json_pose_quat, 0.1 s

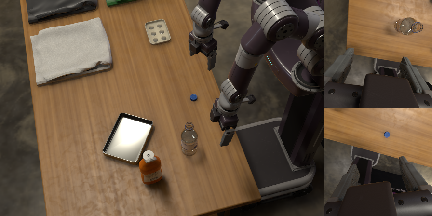R 355 -52 325, 0 0 -100, 46 -89 0, 82. L 380 234 300, 15 2 -99, 0 -100 -2, 94. Camera 689 950 1668, -9 -53 -85, -97 25 -5
{"right": {"position": [0.355, -0.052, 0.325], "rotation": [0.000, 0.971, 0.238, -0.002], "gripper": 0.082}, "left": {"position": [0.380, 0.234, 0.300], "rotation": [0.008, -0.997, -0.001, -0.077], "gripper": 0.094}}

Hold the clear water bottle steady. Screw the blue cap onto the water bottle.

{"right": {"position": [0.356, -0.055, 0.305], "rotation": [0.000, 0.956, 0.293, -0.002]}, "left": {"position": [0.384, 0.235, 0.275], "rotation": [0.012, -0.995, -0.001, -0.104]}}
